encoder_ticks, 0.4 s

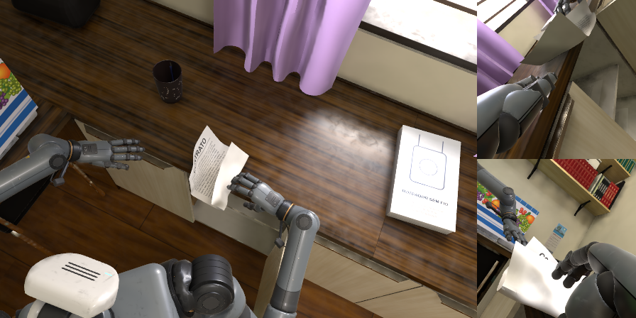R joints -40 16 50 128 121 -75 -63, 309 -394 793, 54 48 -69, 60 35 72, 73, tips 17 2 124, 28 91 125, 6 91 125, -17 92 121. L joints 74 51 -76 102 112 -38 -46, 541 -44 775, 9 -21 -97, 9 98 -20, 28, tips 58 -103 74, 33 -142 96, 6 -153 101, -22 -144 97. Torso joints 491. Camera -48 -201 1883, 39 -19 -90, -33 -94 5
1591,2232,2619,3505,3426,1193,1327,73,17,2,124,28,91,125,6,91,125,-17,92,121,2884,2624,1185,3210,3324,1612,1526,28,58,-103,74,33,-142,96,6,-153,101,-22,-144,97,491

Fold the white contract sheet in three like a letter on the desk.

1613,2229,2563,3514,3385,1233,1348,76,17,3,124,28,92,125,6,93,125,-17,93,121,2884,2624,1185,3210,3324,1612,1527,28,58,-103,73,33,-142,96,6,-153,102,-22,-144,97,491
